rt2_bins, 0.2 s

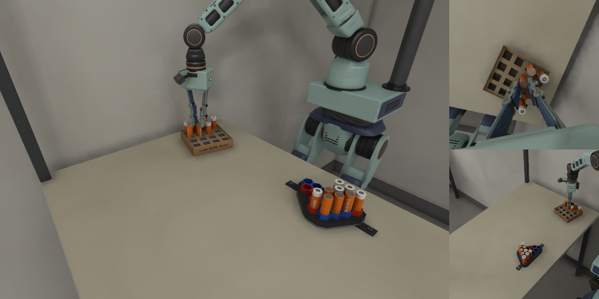R 511 -261 88, 0 -1 -100, 52 -85 1, 20. Base. Camera 978 472 462, -54 -68 -50, -78 62 0

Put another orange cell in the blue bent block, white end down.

0 128 128 133 128 128 128 234 128 128 128
